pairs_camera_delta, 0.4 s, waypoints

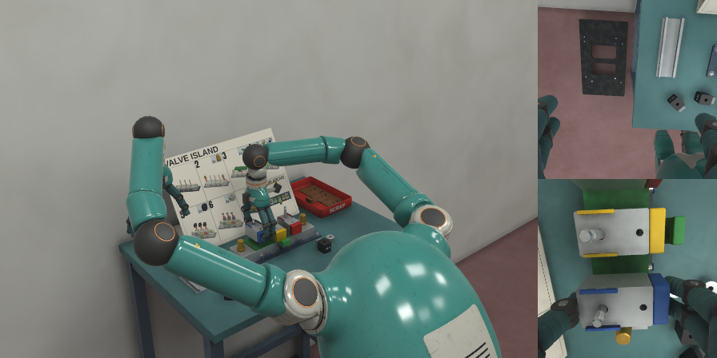R -31 150 1793, 3 90 44, 61 33 -72, 70, tips 0 -46 145, 12 40 146, -12 40 146. L -270 101 1514, 3 90 44, 79 -29 54, 126, tips 0 75 145, 12 -74 147, -12 -74 147. Base. Camera 1007, -3 -90 -44

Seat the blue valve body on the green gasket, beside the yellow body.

R: position x=+1 y=+17 z=+8 rotation rx=-0.1 ry=+0.0 rz=+0.0 grip=-15 thumb thumb_x=+0 thumb_y=+29 thumb_z=-6 index index_x=+0 index_y=-24 index_z=-4 middle middle_x=+0 middle_y=-23 middle_z=-4 | L: position x=+0 y=+0 z=+0 | base forward=+0 left=+0 turn_left=+0.0
